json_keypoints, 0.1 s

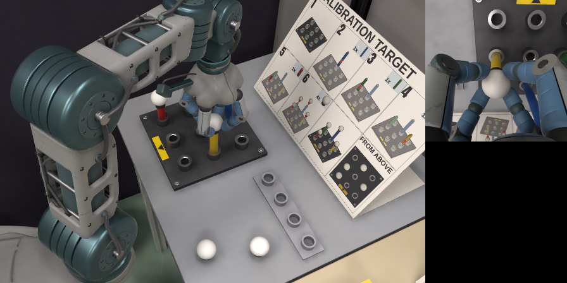R 370 -350 133, 1 0 -100, 95 -31 1, 30, tips 0 -24 156, 25 0 156, 0 24 156, -24 0 157. Base. Camera -207 -368 823, 60 2 -80, 3 -100 -1
{"arm": {"points": [368.6, -350.0, 253.4, 345.8, -342.6, 133.3, 393.2, -357.9, 133.6], "thumb": [0.0, -24.3, 155.7], "index": [24.6, 0.0, 156.3], "middle": [0.0, 24.5, 156.5], "ring": [-24.0, 0.0, 156.6]}, "base": [0.0, 0.0, 0.000]}

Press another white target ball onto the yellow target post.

{"arm": {"points": [368.5, -350.1, 256.8, 352.3, -345.0, 136.7, 385.5, -355.7, 136.9], "thumb": [0.0, 1.3, 141.2], "index": [-17.3, 3.0, 126.3], "middle": [0.0, -17.9, 126.4], "ring": [18.1, 3.0, 126.6]}, "base": [0.2, 0.0, 0.000]}
